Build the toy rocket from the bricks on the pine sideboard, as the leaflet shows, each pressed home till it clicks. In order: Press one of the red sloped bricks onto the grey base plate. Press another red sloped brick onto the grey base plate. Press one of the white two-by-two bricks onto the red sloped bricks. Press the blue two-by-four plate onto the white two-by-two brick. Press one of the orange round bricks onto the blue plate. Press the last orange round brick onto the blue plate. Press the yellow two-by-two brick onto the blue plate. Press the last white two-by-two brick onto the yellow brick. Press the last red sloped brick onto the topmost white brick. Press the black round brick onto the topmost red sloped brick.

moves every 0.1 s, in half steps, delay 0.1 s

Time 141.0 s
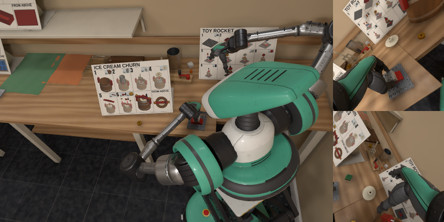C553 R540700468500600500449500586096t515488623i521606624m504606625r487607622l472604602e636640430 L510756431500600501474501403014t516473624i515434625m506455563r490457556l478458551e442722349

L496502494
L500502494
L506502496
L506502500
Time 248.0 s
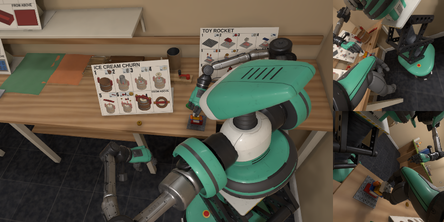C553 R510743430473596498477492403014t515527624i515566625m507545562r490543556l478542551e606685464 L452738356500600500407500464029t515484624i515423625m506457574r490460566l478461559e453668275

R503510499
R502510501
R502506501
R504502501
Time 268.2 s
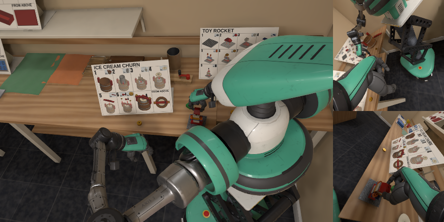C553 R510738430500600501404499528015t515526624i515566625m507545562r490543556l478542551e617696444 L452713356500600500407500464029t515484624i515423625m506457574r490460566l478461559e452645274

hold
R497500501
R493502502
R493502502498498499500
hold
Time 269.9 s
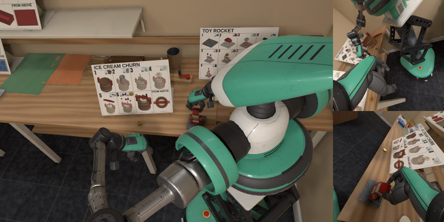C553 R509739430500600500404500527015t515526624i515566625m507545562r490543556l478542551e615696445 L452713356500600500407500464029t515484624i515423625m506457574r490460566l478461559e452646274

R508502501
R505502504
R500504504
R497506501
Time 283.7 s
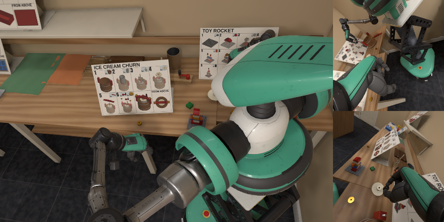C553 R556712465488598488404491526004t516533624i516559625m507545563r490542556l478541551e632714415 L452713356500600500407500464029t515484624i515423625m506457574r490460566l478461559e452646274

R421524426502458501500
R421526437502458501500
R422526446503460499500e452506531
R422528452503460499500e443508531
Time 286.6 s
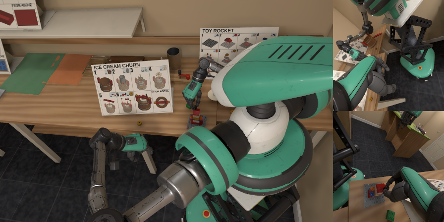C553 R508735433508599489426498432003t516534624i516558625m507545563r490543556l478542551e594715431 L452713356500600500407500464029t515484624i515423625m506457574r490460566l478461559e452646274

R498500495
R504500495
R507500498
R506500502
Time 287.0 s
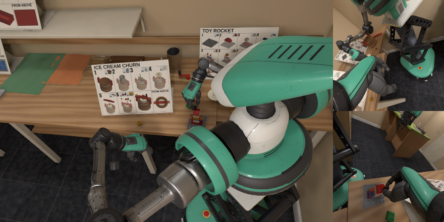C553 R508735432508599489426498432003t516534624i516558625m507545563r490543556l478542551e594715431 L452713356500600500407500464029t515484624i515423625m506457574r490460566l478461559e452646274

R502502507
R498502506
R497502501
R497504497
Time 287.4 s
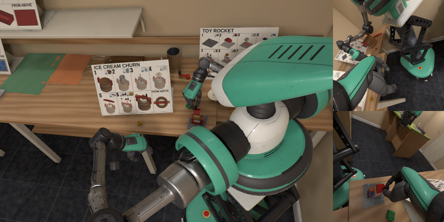C553 R508735433508599489426498432003t516534624i516558625m507545563r490543556l478542551e594715431 L452713356500600500407500464029t515484624i515423625m506457574r490460566l478461559e452646274

R499504497
R501506498
hold
hold
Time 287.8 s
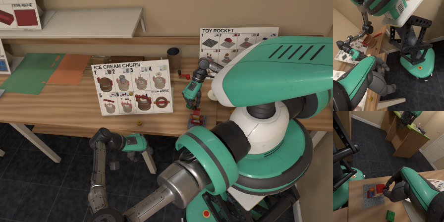C553 R508735432508599489426498432003t516534624i516558625m507545563r490543556l478542551e594715431 L452713356500600500407500464029t515484624i515423625m506457574r490460566l478461559e452646274

R500500500
R500498500
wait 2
Rt501510497i502490497
Rt500500499i500499500
Rt500499500i500501500
R500498500t500499500i500501500
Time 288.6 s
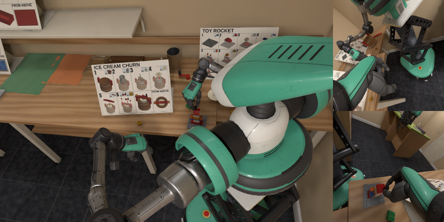C553 R508735432508599489426498432005t515532624i516559626m507545563r490543556l478542551e594715431 L452713356500600500407500464029t515484624i515423625m506457574r490460566l478461559e452646274

Rt500499500i500502499
Rt500498500i499502500
Rt500495500i499505500m500498503r500499502l501498502
Rt500497500m500499504r500498506l500499503
Rm500499507r500500505l501498505
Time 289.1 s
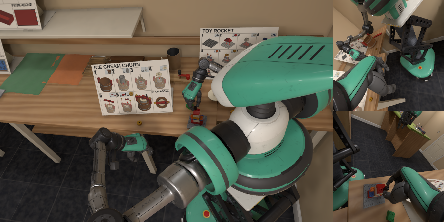C553 R508735432508599489426498432011t515528624i515564626m507544564r490542558l478541552e594715431 L452713356500600500407500464029t515484624i515423625m506457574r490460566l478461559e452646274

Rr500499503l500499504
Rr500500502
Rm499500502r500500502l500500502
R500488500501500503500m499500502r500500502
R501470498505500504500m500500502r500500502l500500502
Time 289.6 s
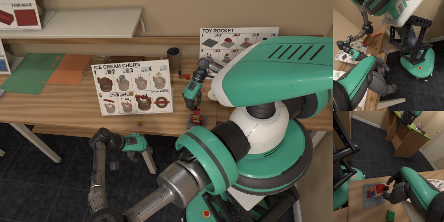C553 R508735432508599489426498432012t515527624i515566626m507544570r490541563l478540557e594715431 L452713356500600500407500464029t515484624i515423625m506457574r490460566l478461559e452646274

R506464502510502506500m500500502
R513476510513502510500m500500502r500500502
R518492514513500510500m500500502r500499501l501499501
R520500514510498508500r500499501
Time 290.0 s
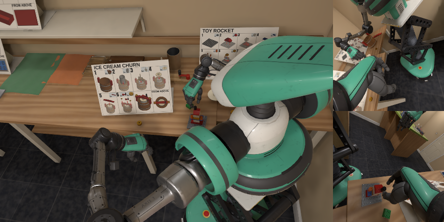C553 R509730433503600495426499433012t515527624i515566626m506543573r490541565l478540559e596714432 L452713356500600500407500464029t515484624i515423625m506457574r490460566l478461559e452646274

R513504510507500505500
R507506505
R500510500
R500510500
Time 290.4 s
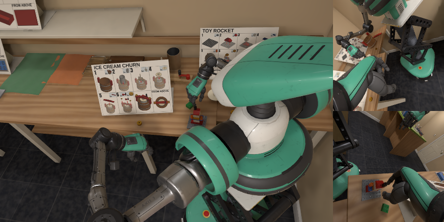C553 R512730436500600500426500433012t515527624i515566626m507543574r490540566l479539560e600714432 L452713356500600500407500464029t515484624i515423625m506457574r490460566l478461559e452646274

R500510500
R502510501
R502512501
Ri500501500
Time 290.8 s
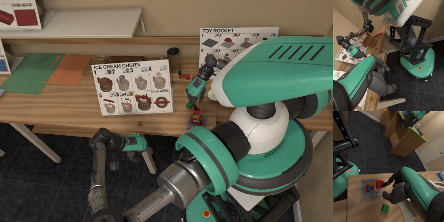C553 R512731435499600500426499433012t515527624i515565625m507543574r490540566l479539560e601715431 L452713356500600500407500464029t515484624i515423625m506457574r490460566l478461559e452646274

R502508501
R502504501
R502498501
R502492501i500501501
R500490500
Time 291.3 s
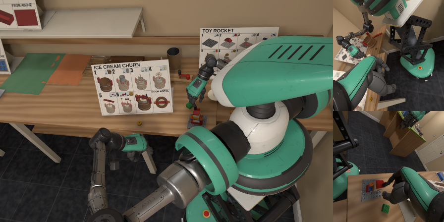C553 R512731436499600500426500433012t515527624i515566625m507543574r490540566l479539560e601715431 L452713356500600500407500464029t515484624i515423625m506457574r490460566l478461559e452646274

R500492500
R501496498
hold
hold
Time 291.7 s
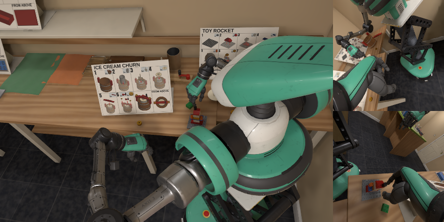C553 R512730436500600500426500433013t515527624i515566626m507543574r490540566l479539560e600714432 L452713356500600500407500464029t515484624i515423625m506457574r490460566l478461559e452646274

R500500500
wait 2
R499470502t500495500i500504499
R501440509t500490500i500510499
R504414527t500488500i500512500
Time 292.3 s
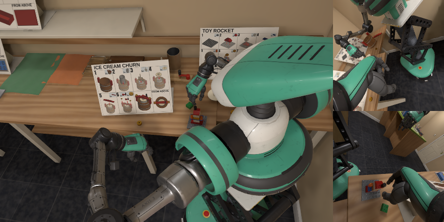C553 R512726436500600500426500433016t515525624i515568625m506543574r490540566l479539560e600714432 L452713356500600500407500464029t515484624i515423625m506457574r490460566l478461559e452646274

R509410544e487450551
R509420555e500436560
R509438555e502442550
R508458546e498462532
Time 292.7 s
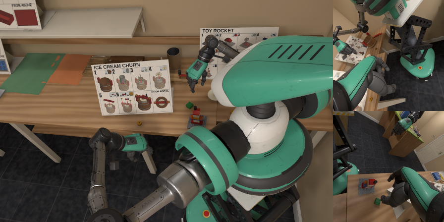C553 R513710445500600501426500433031t515515624i515579626m506543574r490540566l479539560e597705442 L452713356500600500407500464029t515484624i515423625m506457574r490460566l478461559e452646274

R505470532e500470522
R504484517e504482512
Re502492505
hold
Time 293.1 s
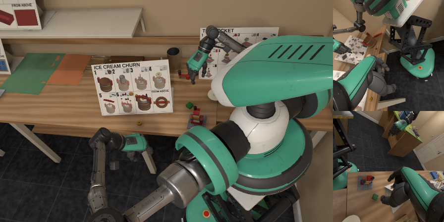C553 R514704450500600500426500433032t515515624i515579626m506543574r490540566l479539560e597698447 L452713356500600500407500464029t515484624i515423625m506457574r490460566l478461559e452646274

hold
hold
hold
hold
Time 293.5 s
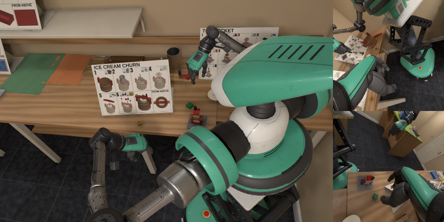C553 R514704450500600500426500433032t515515624i515579626m506543574r490540566l479539560e598698447 L452713356500600500407500464029t515484624i515423625m506457574r490460566l478461559e452646274

hold
hold
hold
hold
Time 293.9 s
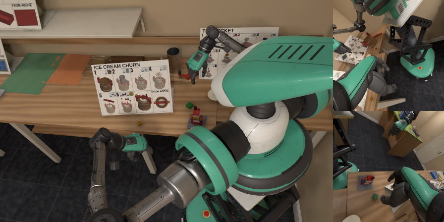C553 R514704450500600500426500433032t515515624i515579626m506543574r490540566l479539560e598698447 L452713356500600500407500464029t515484624i515423625m506457574r490460566l478461559e452646274

done
